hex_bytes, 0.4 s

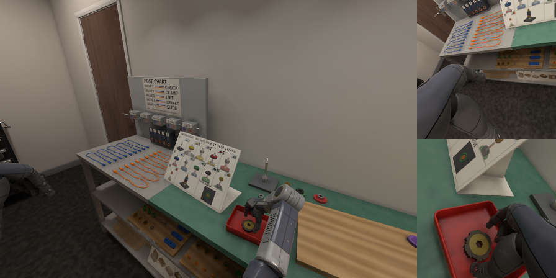R 169 559 513, -17 99 -4, -22 0 97, 44, tips 15 6 124, 15 87 125, 6 43 74, -10 41 66, -22 40 59. L -375 264 269, 0 100 0, 9 0 -100, 96, tips 15 12 123, 21 -106 124, 4 -106 125, -13 -107 122, -28 -104 102. Base. Camera 595, 0 37 93, 100 0 0

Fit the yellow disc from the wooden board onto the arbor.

58B5B563978B82FA3F83F8007F48007FF818800800800800800800800800800800800800800800800800000800800800800800800800800800800800800800800800800800800
